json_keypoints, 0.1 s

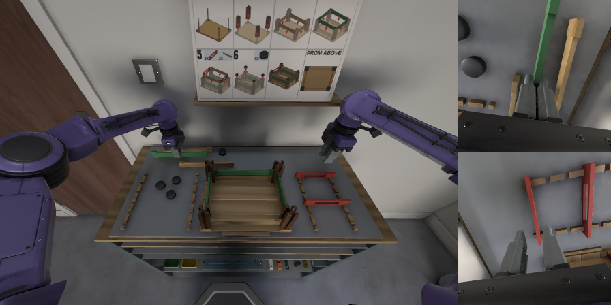R 531 -361 142, 0 0 -100, -100 2 0, 26. L 626 217 67, 0 0 -100, 100 -2 0, 7. Base. Camera 130 -1 591, 69 -1 -72, -1 -100 0
{"right": {"points": [530.8, -361.1, 262.2, 553.6, -361.6, 142.2, 507.9, -360.6, 142.2]}, "left": {"points": [625.3, 216.2, 186.7, 639.0, 216.4, 66.7, 612.2, 216.9, 66.7]}, "base": [0.0, 0.0, 0.000]}

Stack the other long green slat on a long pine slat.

{"right": {"points": [530.9, -361.2, 262.2, 553.5, -361.8, 142.1, 507.8, -360.7, 142.2]}, "left": {"points": [620.7, 217.2, 228.5, 630.9, 217.5, 108.6, 610.6, 217.9, 108.5]}}
